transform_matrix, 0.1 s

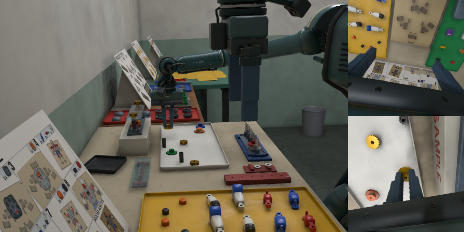R 562 -365 60, 0 0 -100, 100 3 0, 12. L 426 375 305, 0 0 -100, 0 100 0, 110. Base. Camera 514 904 429, 2 -97 -26, -100 -1 -4
right matrix: -0.026 1.000 0.002 0.562 1.000 0.026 0.000 -0.365 0.000 0.002 -1.000 0.060; gripper: 0.012
left matrix: -1.000 -0.001 0.000 0.426 -0.001 1.000 0.000 0.375 0.000 0.000 -1.000 0.305; gripper: 0.110
base: 0.000 0.000 0.000

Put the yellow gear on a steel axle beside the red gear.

right matrix: -0.026 1.000 -0.001 0.556 1.000 0.026 0.000 -0.362 0.000 -0.001 -1.000 0.095; gripper: 0.000
left matrix: -1.000 -0.001 0.001 0.426 -0.001 1.000 0.000 0.376 -0.001 0.000 -1.000 0.305
